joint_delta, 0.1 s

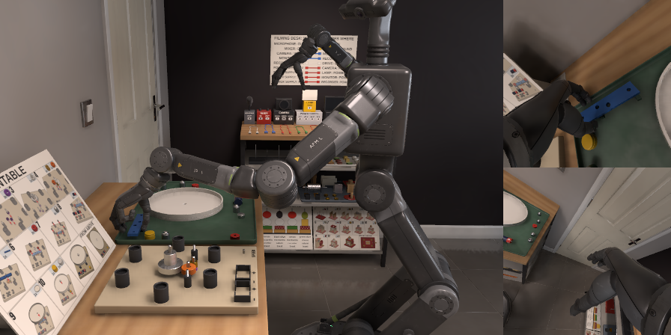R joints 80 87 -37 135 -87 95 -133, 306 -330 353, 0 0 -100, 100 0 0, 96, tips 15 -12 123, 21 106 124, 4 106 125, -13 107 122, -28 104 102. L joints 44 35 -29 68 28 -65 29, 617 382 27, 0 0 -100, -96 -29 0, 39, tips 15 -20 125, 24 -74 126, 7 -74 125, -10 -40 66, -21 -39 59. Torso joints 360. Base. Camera 40 1368 524, 23 -93 -28, -97 -24 1

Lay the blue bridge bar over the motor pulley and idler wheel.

L497500500501499501501499t500500500i500500500m499500500r500500499l500500500
